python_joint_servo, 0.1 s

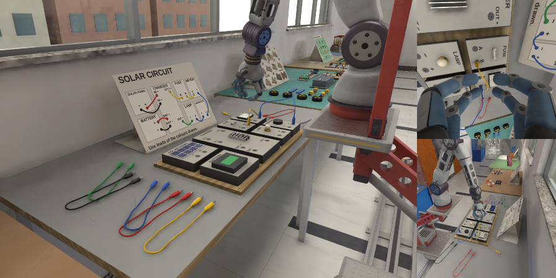R joints 2 24 140 -73 13 73, 636 -70 158, 20 -22 -96, 98 -5 21, 22, tips 18 -20 130, 18 18 128, -18 18 147, -18 -18 147. Torso joints 498. Base. Camera 128 991 451, 51 -78 -37, -84 -54 -1
arm.servo_j([0.041, 0.423, 2.439, -1.272, 0.223, 1.279])
arm.gripper.move(0.022)
arm.move_thumb(0.018, -0.020, 0.130)
arm.move_index(0.018, 0.018, 0.128)
arm.move_middle(-0.018, 0.018, 0.147)
arm.move_ring(-0.018, -0.018, 0.147)
torso.move(0.498)
base.move(0.000, 0.000, 0.000)

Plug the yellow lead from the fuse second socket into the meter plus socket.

arm.servo_j([0.074, 0.398, 2.424, -1.146, 0.198, 1.263])
arm.move_index(0.018, 0.017, 0.128)
